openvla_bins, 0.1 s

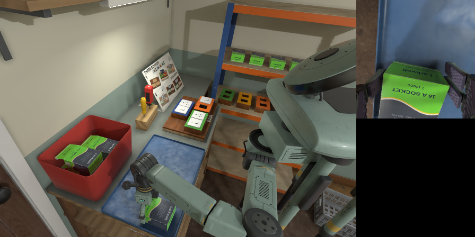R -123 350 781, -6 80 60, 16 -59 79, 96. Base. Camera 788, 6 -80 -60

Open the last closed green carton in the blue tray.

128 128 128 128 128 128 163 128 128 128
